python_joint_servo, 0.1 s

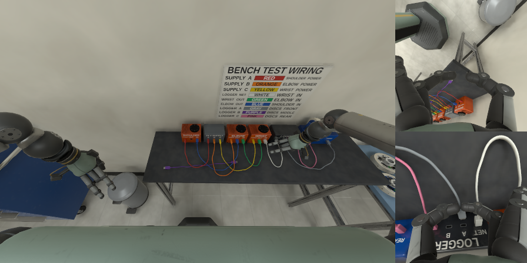R joints 77 69 -101 79 -57 0 13, 530 -516 36, 16 4 -99, 3 100 4, 0, tips 0 -11 128, 23 98 133, 0 7 131, -23 99 133. L joints 114 94 -119 129 -79 2 -20, 345 393 161, 5 -18 -98, 82 57 -6, 16, tips 0 17 129, 23 -102 129, 0 -16 130, -23 -101 131. Torso joints 841. Base. Head 0 51. Camera 129 0 702, 63 0 -78, 0 -100 0
right.servo_j([1.341, 1.198, -1.757, 1.387, -0.995, -0.004, 0.226])
right.gripper.move(0.000)
right.move_thumb(0.000, -0.011, 0.128)
right.move_index(0.023, 0.098, 0.133)
right.move_middle(0.000, 0.007, 0.131)
right.move_ring(-0.023, 0.099, 0.133)
left.servo_j([1.988, 1.637, -2.076, 2.253, -1.373, 0.036, -0.345])
left.gripper.move(0.016)
left.move_thumb(0.000, 0.017, 0.129)
left.move_index(0.023, -0.102, 0.129)
left.move_middle(0.000, -0.016, 0.130)
left.move_ring(-0.023, -0.101, 0.131)
torso.move(0.841)
base.move(0.000, 0.000, 0.000)
head.move(0.002, 0.890)

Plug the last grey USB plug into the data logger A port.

right.servo_j([1.353, 1.123, -1.757, 1.269, -1.044, 0.046, 0.207])
right.gripper.move(0.001)
right.move_thumb(0.000, -0.009, 0.127)
right.move_index(0.023, 0.102, 0.130)
right.move_middle(0.000, 0.002, 0.128)
right.move_ring(-0.023, 0.102, 0.130)
left.servo_j([1.988, 1.636, -2.076, 2.252, -1.372, 0.037, -0.345])
left.move_middle(0.000, -0.017, 0.130)
left.move_ring(-0.023, -0.103, 0.129)
head.move(0.003, 0.888)
